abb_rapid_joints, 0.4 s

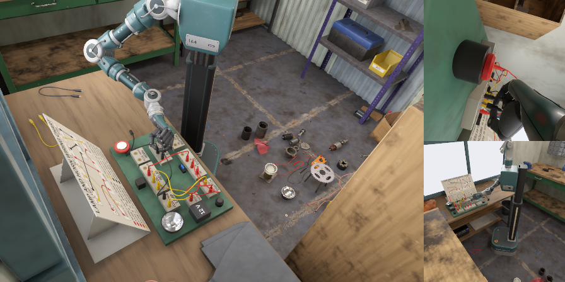R joints 17 48 -67 119 -46 -35 17, 474 -49 851, 92 -13 -38, 19 97 13, 0, tips 18 35 106, 19 56 108, 7 45 63, -10 43 56, -22 42 51. Torso joints 720. Base. Camera 1211 182 1791, -67 -3 -74, -19 97 14
MoveAbsJ [17.4,48.3,-66.8,119.0,-46.3,-35.0,17.1], vmax, fine, tool0;
g_MoveTo 0.2;
Set_thumb [17.7,35.5,106.4];
Set_index [18.5,56.1,108.0];
Set_middle [6.6,45.2,62.7];
Set_ring [-9.8,42.8,55.7];
Set_little [-21.7,41.6,50.7];
Set_torso [720.2];
Set_base [0.0,0.0,0.0];

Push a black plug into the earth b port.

g_MoveTo 0.0;
Set_thumb [18.7,40.5,103.4];
Set_index [19.5,51.1,105.0];
Set_middle [6.6,44.4,63.5];
Set_ring [-9.9,42.9,55.4];
Set_little [-21.4,41.7,50.7];
Set_base [0.1,0.0,0.0];
